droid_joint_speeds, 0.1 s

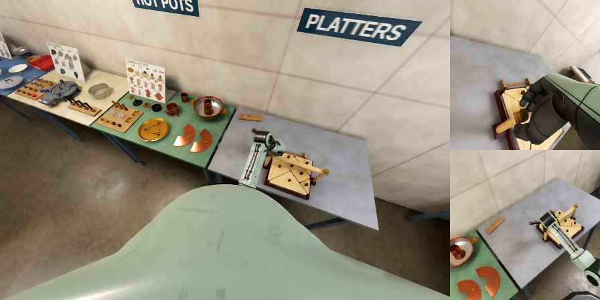R joints 23 15 94 -27 -83 46, 574 -293 998, 0 0 -100, 31 -95 0, 38, tips 20 27 149, 31 85 150, 8 84 149, -14 48 79. Torso joints 826. Base. Camera 99 -1 1792, 54 -1 -84, -1 -100 0

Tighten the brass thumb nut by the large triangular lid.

[0.00, 0.00, 0.00, 0.00, 0.00, 0.00, 0.67, 0.000, 0.000, 0.000, 0.000, 0.000, 0.000, 0.000, 0.000, 0.000, 0.000, 0.000, 0.000, 0.000, 0.000, 0.000, 0.00]
